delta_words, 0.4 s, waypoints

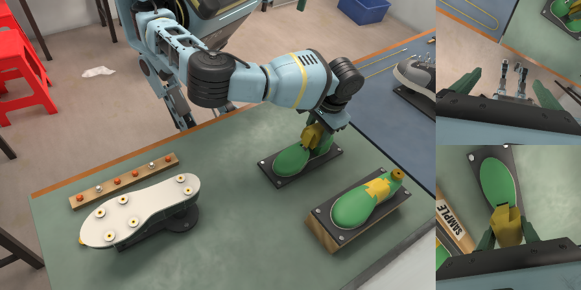R 309 644 545, 0 100 0, -47 0 88, 48. L 296 415 867, 0 100 0, -70 0 -72, 110. Base. Camera 738, 4 79 61, 100 -5 0

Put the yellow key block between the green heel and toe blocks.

R left 1 down 10 close 5 L right 0 B500500500
